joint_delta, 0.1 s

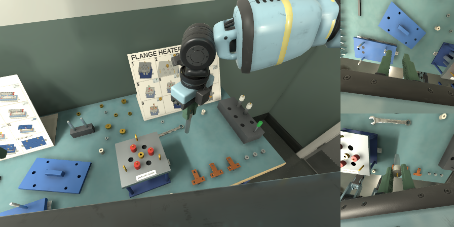R joints 124 27 -112 108 104 -73 40, 424 -105 240, 0 -1 -100, 57 -82 1, 19. L joints 128 83 -112 125 94 -90 54, 341 398 251, 0 0 -100, 22 -98 0, 26. Torso joints 493. Base. Head -7 50. Camera 122 -10 612, 63 -8 -77, -12 -99 0

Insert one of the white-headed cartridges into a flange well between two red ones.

R488412525469510501519481 L499500499499499502500500 B500500500
